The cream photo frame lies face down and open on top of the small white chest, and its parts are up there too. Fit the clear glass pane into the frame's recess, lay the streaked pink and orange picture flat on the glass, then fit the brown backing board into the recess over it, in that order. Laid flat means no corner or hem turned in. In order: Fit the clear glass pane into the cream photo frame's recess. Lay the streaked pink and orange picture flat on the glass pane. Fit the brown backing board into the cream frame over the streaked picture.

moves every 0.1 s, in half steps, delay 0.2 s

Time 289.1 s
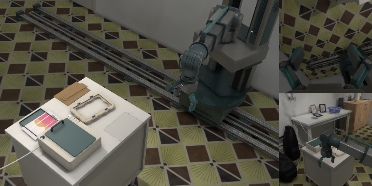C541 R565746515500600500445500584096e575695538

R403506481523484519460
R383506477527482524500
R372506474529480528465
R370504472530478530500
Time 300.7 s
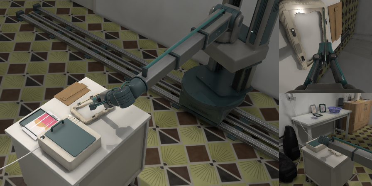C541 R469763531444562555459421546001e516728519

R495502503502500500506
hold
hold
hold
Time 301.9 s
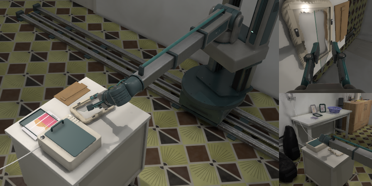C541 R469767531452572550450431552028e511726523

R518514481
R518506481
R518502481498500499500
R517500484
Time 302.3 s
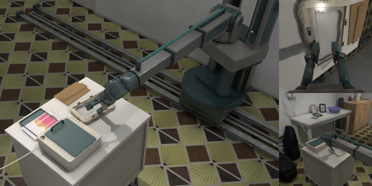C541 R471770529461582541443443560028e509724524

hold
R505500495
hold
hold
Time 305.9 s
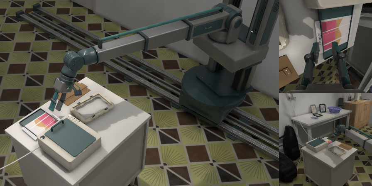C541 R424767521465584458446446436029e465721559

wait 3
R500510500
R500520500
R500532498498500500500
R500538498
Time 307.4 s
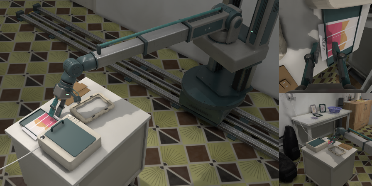C541 R423775520464583458446445437029e463728558

R500498500480500517500
R502496501474500521500
R502496501473500523500
R503494503476500520500
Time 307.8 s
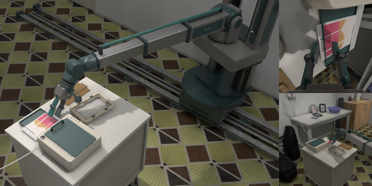C541 R423775519458576450451435442029e467731562

R500490502483500514500
R500486502490500509500
R500484500493500506500
R500486502495500503500
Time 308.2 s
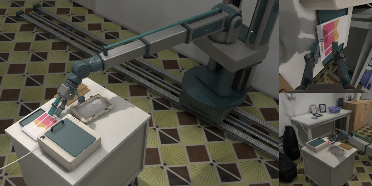C541 R423773520452566442458424450029e471735566

R504492507497500503500
R509502512
R509512512
R508518508
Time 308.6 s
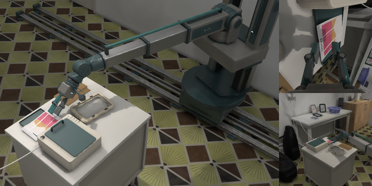C541 R424772520451563440459423451029e472735568

R503516505
hold
hold
hold
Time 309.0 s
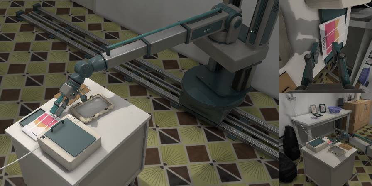C541 R425774522450563440459422452029e473737569

R496500493500498500500
R491502488500496500500
R486502485
R486502485498494500491
R491494490495496503500
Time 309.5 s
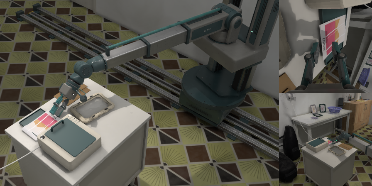C541 R424774520451563440460422451029e472738568

R498490499491498506481
R503490503492500508500
R506496507493500506487
R505502505493500506500
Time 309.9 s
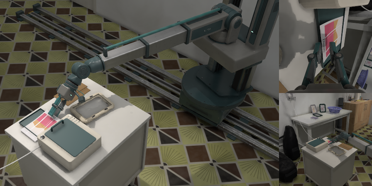C541 R422773519451560437463420453010e471738569

R505504505
R503504503497500503500
hold
hold
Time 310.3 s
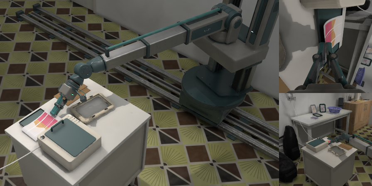C541 R423774520449557435465418456001e473740571

hold
R505484505497500503500
R509466512493500506500
R515442519488500509500
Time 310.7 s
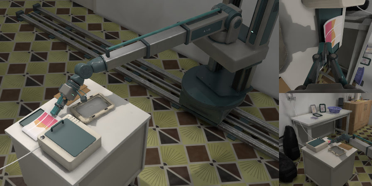C541 R423773520449556435466417456001e473740571

R521426526486500512500
R532420539484500512500
R541422550484500512500
R551436564486500510500
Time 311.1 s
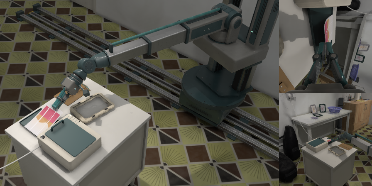C541 R427762524446548431470412462001e478734577

R560444576488500509500
R568454582490500509500
R572460583490500509500
R583466570491504506500
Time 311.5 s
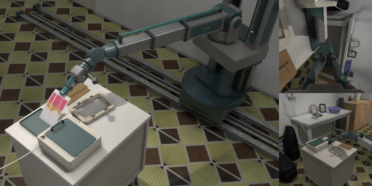C541 R436752536443540428475408469001e490730590

R594474555493506506500
R605486532497512503500
R610496512499514502500
R614502497498516500500
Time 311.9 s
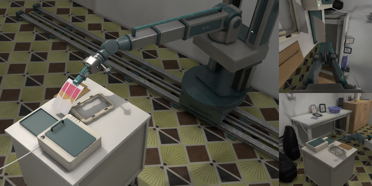C541 R451748546440535428477406473001e507728600

R611506491498516500500
R588514491500514500500
R558520494
R530518497500504500500
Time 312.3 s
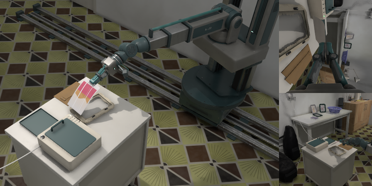C541 R469749546433534434475406476001e527729598

hold
R504504499
hold
hold
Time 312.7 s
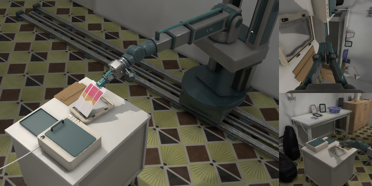C541 R473751545432534435475406476001e531731597

hold
R500510502
R500524502501502498500
R503538503505502495500
R505546505507500494500
R511554512510500491500
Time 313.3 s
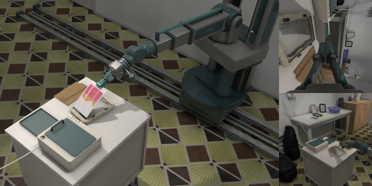C541 R473753545432535435474406476001e531733597

R516558517512500489500
R519558518515500484500
R516554517516500482500
R514548513518500481500
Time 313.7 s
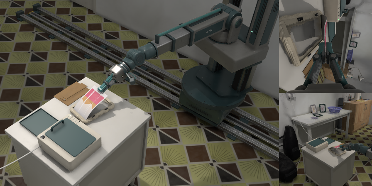C541 R475762547434542438470409471001e532737598

R509540510517500484514
R506526507512500489510
hold
hold
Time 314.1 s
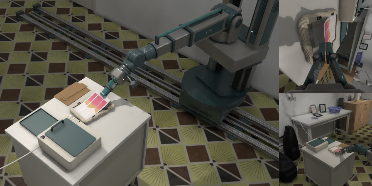C541 R477770549439554442461416463002e531738597

R500502500501500498500
R500500498506500492500
R497500497513500485504
R497500497521500476500
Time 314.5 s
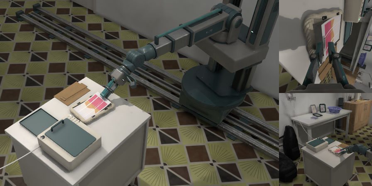C541 R477771550440556443459417461012e531737597

R495500495526500471506
R495500495529500468500
R495500495531500468500
R495500497533500467500
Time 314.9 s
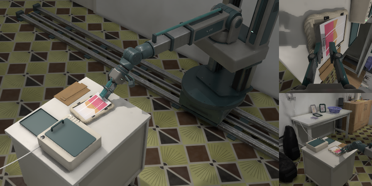C541 R477771549449570450449429452018e525730591

R495502497533500467500
R498502499531500468500
R498504499531500466500
R498502499531500466500
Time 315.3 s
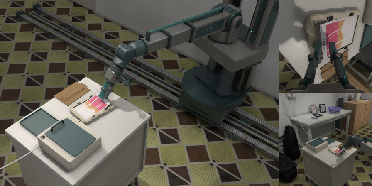C541 R476771549463586465438449441018e515722583

R497502497531500468500
R500504498530500470500
R500504498525500475528
R498502500517500484500
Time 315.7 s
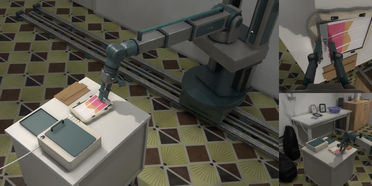C541 R476771548481596481430473434018e505718573

hold
R500500500
hold
hold
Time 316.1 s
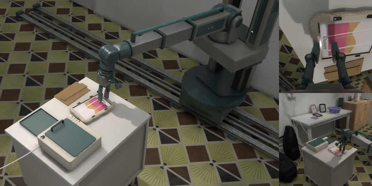C541 R475772548489599490428486432039e501717569

hold
hold
R500484500
R496468501500502498500
R485454499500512498500
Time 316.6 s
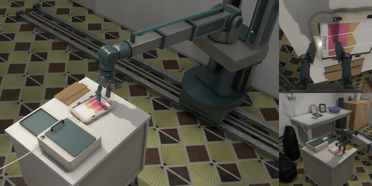C541 R475771548490599490428486432046e501717569

R471452501500524498500
R459466500501536496500
R449482502501542496500
R443494502501546494500
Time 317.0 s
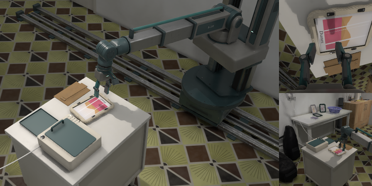C541 R472764548490599491421487440046e497711568

R443500502501548496500
R441502502501550494500
R441504502501550496500
R441502502501550496500
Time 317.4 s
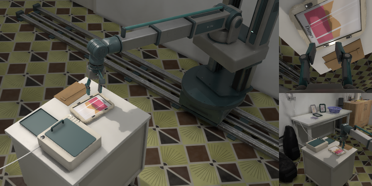C541 R462764548491599494407490464046e487710566

R443502502501550496500
R441502504501550496500
R441502504499548494500
R441502504499548494500
